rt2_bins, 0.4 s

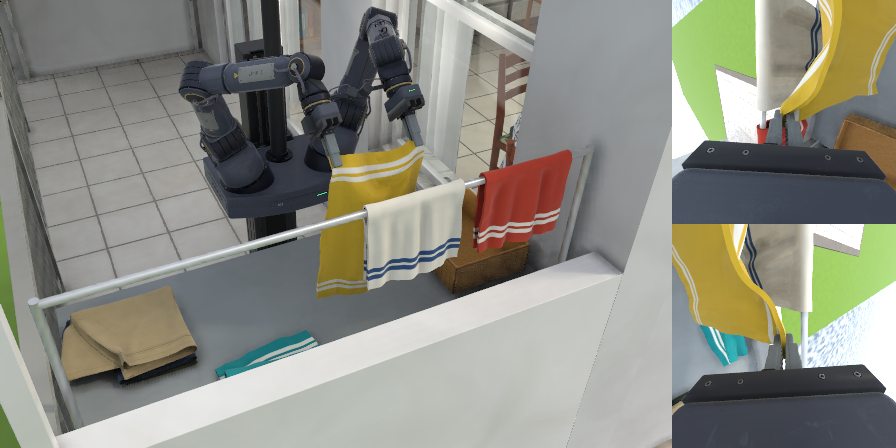R 633 -102 1328, 71 0 -70, 70 1 71, 4. L 633 104 1328, 71 0 -71, -71 0 -71, 4. Base. Camera 1813 -652 2143, -72 34 -60, 42 91 0

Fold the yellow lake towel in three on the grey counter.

0 128 128 128 128 128 128 243 128 128 128 128 128 128 255 128 128 128
